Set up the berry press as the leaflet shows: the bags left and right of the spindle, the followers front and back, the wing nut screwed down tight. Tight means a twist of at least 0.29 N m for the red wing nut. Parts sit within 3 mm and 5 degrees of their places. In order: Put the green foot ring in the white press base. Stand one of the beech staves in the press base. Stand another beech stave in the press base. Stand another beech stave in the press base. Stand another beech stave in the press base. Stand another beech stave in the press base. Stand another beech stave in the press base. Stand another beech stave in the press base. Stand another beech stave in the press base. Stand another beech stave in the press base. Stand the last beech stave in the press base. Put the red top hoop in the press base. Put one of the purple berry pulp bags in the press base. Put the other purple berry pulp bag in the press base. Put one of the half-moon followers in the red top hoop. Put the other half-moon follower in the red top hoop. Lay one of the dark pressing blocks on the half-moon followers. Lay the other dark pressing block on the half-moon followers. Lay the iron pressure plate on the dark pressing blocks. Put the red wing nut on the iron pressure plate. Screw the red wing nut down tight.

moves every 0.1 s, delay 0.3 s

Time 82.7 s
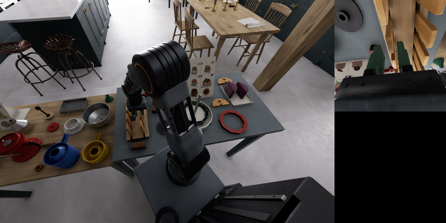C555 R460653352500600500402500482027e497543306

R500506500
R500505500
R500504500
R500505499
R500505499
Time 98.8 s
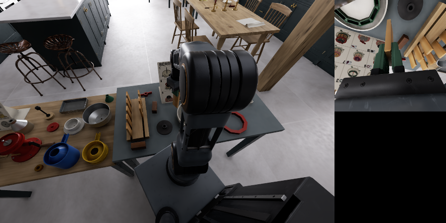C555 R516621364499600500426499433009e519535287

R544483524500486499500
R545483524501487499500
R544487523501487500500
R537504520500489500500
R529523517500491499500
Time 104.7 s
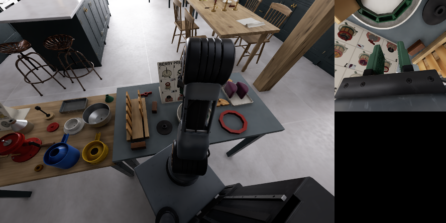C555 R525639379501600500434501425028e521541309

R447511491500515500500
R448512491500514500500
R448512491500514501500
R448512491500515501500
R448512492500515501500
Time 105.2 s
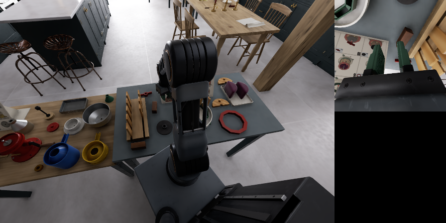C555 R496644374501600500415501447028e512542309

R450511492500514501500
R453510492500513501500
R463508493500510501500
R474506495500507501500
R483504497500505501500
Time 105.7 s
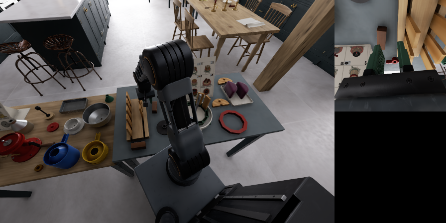C555 R468650370501600500404501471028e501545313

R490503498
R495502500500501500500
hold
R500500500
hold
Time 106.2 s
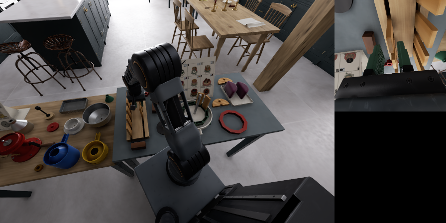C555 R457653368500600500402500481028e494548314

hold
R501502500
R501504500
R501505500
R501505500
R501505499
R500505500
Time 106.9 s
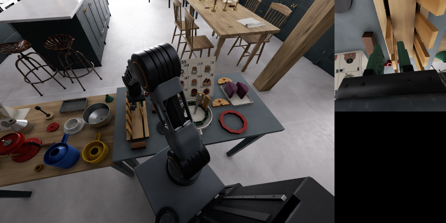C555 R457654368500600500402500481028e494548315

R500505500
R500505500
R500505500
R500505500
R500505500
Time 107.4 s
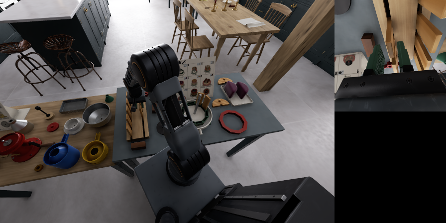C555 R458656368500600500402500481028e493549316

R500505500
R500505500
R500505500
R500505500
R500505500
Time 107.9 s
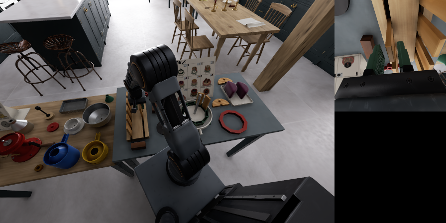C555 R458659368500600500402500481028e492551317

hold
hold
R500500500500500500472
hold
hold
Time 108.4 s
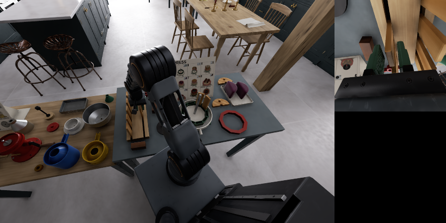C555 R458662368500600500402500481028e492552318

hold
hold
hold
hold
hold
hold
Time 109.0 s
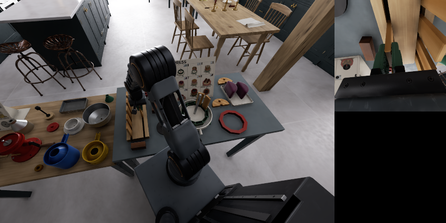C555 R458662368500600500402500481010e491552318

hold
R500490500
R501478500
R503467500500501500500
R506461501499503500500
R517462504499509500500
R528467507500515500500
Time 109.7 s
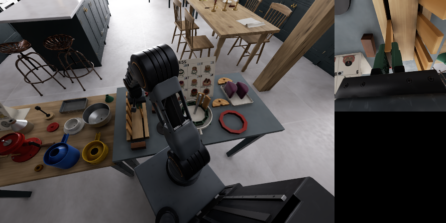C555 R458655368500600500402500482009e493550316

R535474508500517500500
R536481508500518500500
R535485508500519500500
R535485508500519499500
R536484508500518499500
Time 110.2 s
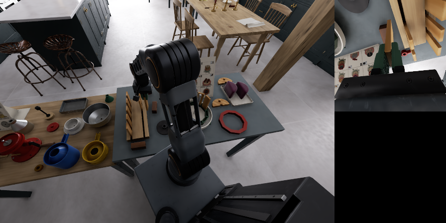C555 R471638370499600500400499505009e503542308

R536484508500518500500
R536484507500519500500
R536484507500519499500
R536484508500518499500
R535484508499518500500
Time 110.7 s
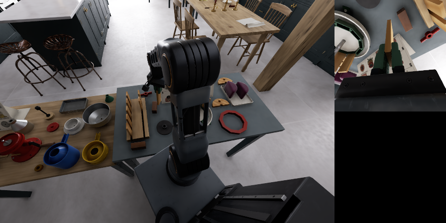C555 R491629375499600500408499539009e511539303

R536484509500519500500
R536484509500518499500
R536484508500518499500
R536484508500518500500
R536484508500519500500
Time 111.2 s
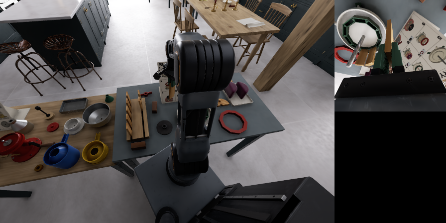C555 R511620379499600500428500569009e517538301

R536485508500519499500
R536485508500518499500
R534487507500518500500
R532501506500517500500
R527518506500514499500
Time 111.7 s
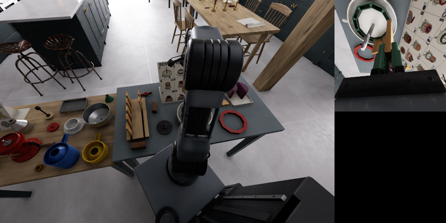C555 R531611383500600500457500590009e521538302

R516536504500508499500
R506548501
R501551500
R499547500
R499538500
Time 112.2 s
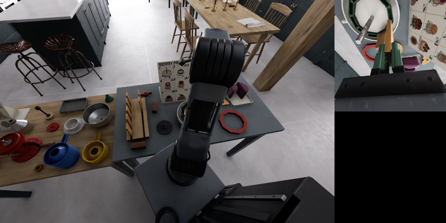C555 R544620386500600499480501598009e526541308

R499527499
R499517499
R499510500
hold
hold
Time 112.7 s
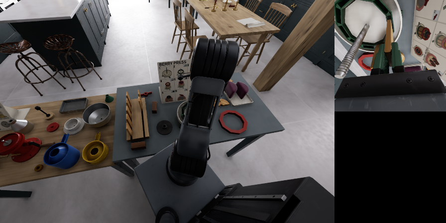C555 R544641386500600499480501598009e528545316

hold
R500501500
R500504500
R500506500
R500506500
R500505501
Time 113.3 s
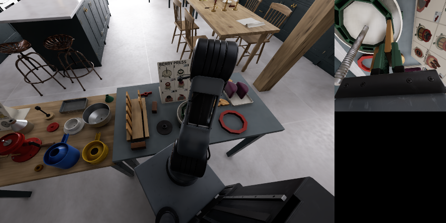C555 R544643386500600500479500598009e528546318

R500505500
R500505500
R500506500
R500506500
R501506500
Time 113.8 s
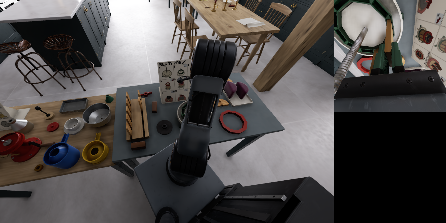C555 R544646386499600499479500598009e529547319

R501505500
R500505500
R500505500
R500506501
R501505501
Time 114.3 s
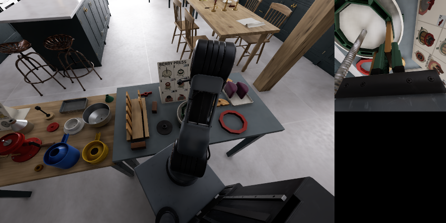C555 R544649386499600500479500598009e529548321

R500500500
hold
hold
hold
hold
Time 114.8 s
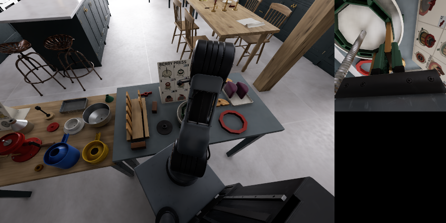C555 R544651386500600500480500598009e529548321

hold
R501500500500500500514
R501500500500500500511
hold
hold
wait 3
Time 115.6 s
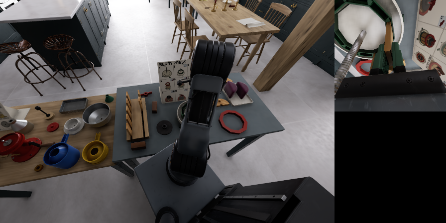C555 R544651386500600500479500598016e529548321

hold
hold
R500490500
R500478500
R498466500500499500500
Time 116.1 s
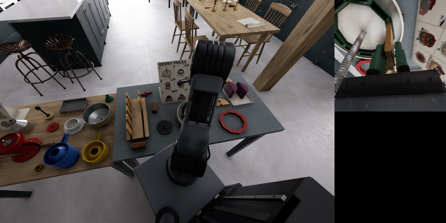C555 R544651386500600500479500598020e529548321

R493461500500497500508
R481471499500491500500
R468486499499484500500
R462500499499481500500
R462507499500481500500
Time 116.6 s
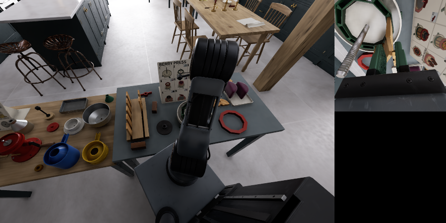C555 R543637386500600500477500597020e527544315

R462509498500481501500
R461509498500481501500
R461509499500481500500
R462509499500481500500
R463509498500481501500
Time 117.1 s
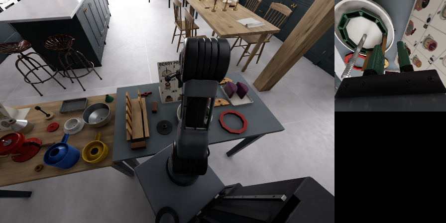C555 R523636385500600500446500584028e520543313

R463509498500482501500
R462509499500482500500
R462508499500481500500
R462508499500481501500
R463508499500481501500
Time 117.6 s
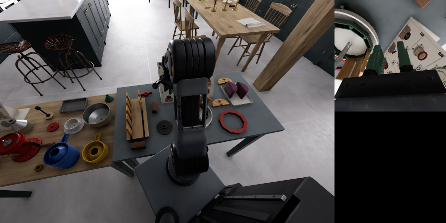C555 R502641385500600500420500560028e513544315

R462509498500481500500
R462509498500481500500
R462509498500481501500
R463508499500482501500
R464508499501483501500
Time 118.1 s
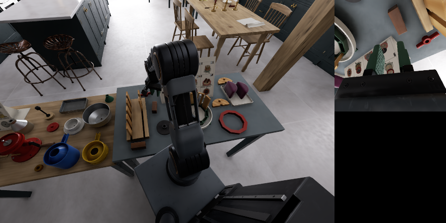C555 R481646384501600500404501527028e504548319

R466508499500483501500
R473507499500486500500
R480505499500490500500
R488503499500494500500
R493502500500497501500
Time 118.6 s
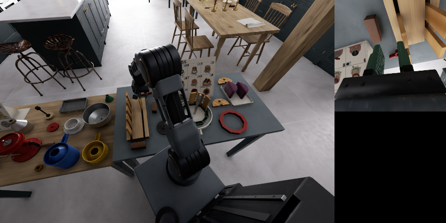C555 R461651383500600500400500493028e495553322

hold
hold
R501500500500500500500
hold
R500500500
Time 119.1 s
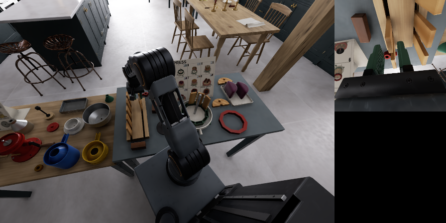C555 R454653383499600500402499482028e491555323

R500502500
R500504500
R501505501
R501504501
R501505501
R500505500
R500505500500500499500
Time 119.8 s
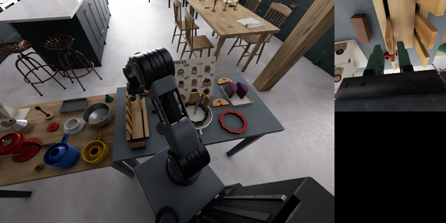C555 R455654383500600500402500482028e491556324

R500505500
R500506500
R500505500
R500505500
R500505500
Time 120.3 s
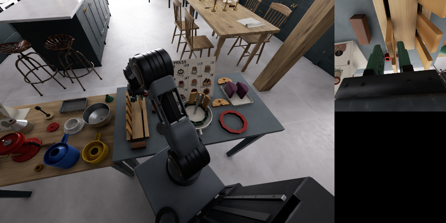C555 R455657383500600500402500482028e490557325

R500506500
R500506500
R500505500
R500504500
hold
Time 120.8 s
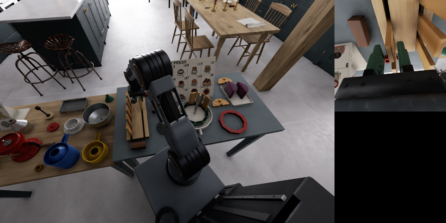C555 R455660383500600500402500482028e490558326

hold
R500500500501500500472
hold
hold
hold
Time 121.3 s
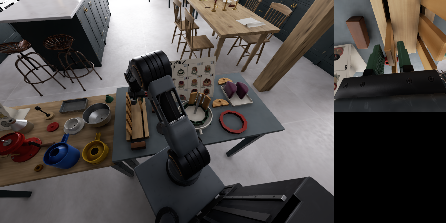C555 R455662383500600500402500482028e489559327

hold
hold
hold
hold
hold
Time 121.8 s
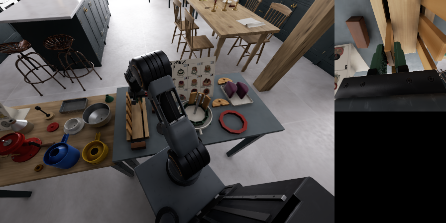C555 R455662383500600501402501482013e489559327

hold
R500491500
R500480500
R502468500500501500500
R507462499499502500500
R518461499499506500500
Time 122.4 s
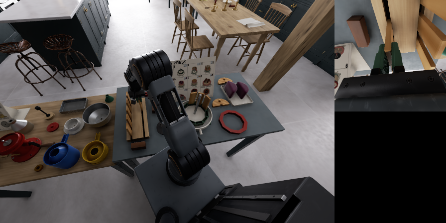C555 R455659383500600501402501482009e490558326

R530463499500510500500
R539469499500513500500
R545475498499515500500
R547478498499516500500
R547478498500516499500
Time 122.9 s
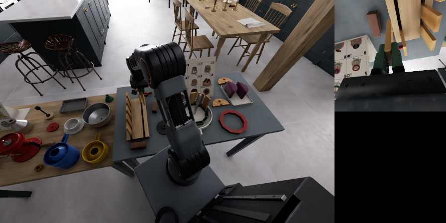C555 R465639383500600501400500493009e498549318

R546478499500516499500
R546478499500516500500
R548478499500516500500
R548478498500516499500
R547477499500516499500
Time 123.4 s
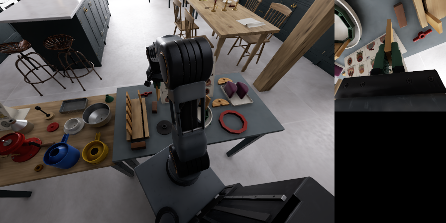C555 R490626382500600500403500523009e510541309

R547477499499516499500
R548478499499516500500
R546482499500515500500
R541499499500514499500
R533519499500511499500
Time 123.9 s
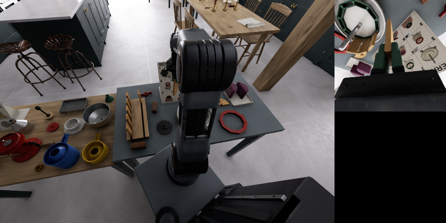C555 R516614381500600500414500552009e518538301

R519537500500506499500
R506547501
R500548501
R499544501
R500534500
